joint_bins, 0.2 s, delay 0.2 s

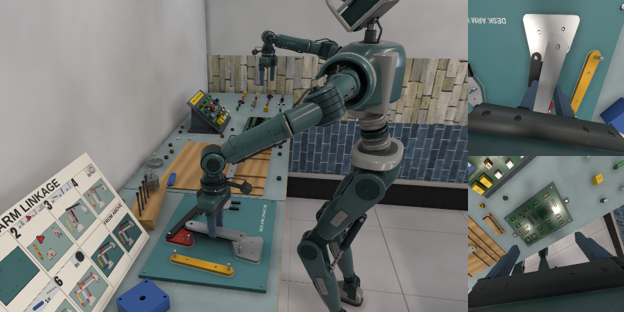R joints 88 43 -75 80 -94 103 -143, 537 -265 240, 0 0 -100, 0 -100 0, 110. L joints 64 99 -92 69 -75 65 -26, 241 706 67, 0 0 -100, -13 99 0, 32. Torso joints 429. Base. Camera -199 1373 652, 45 -79 -42, -87 -49 -1

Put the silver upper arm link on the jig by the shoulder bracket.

128 128 128 128 128 128 128 255 128 127 128 126 129 128 126 55 128 128 128 128
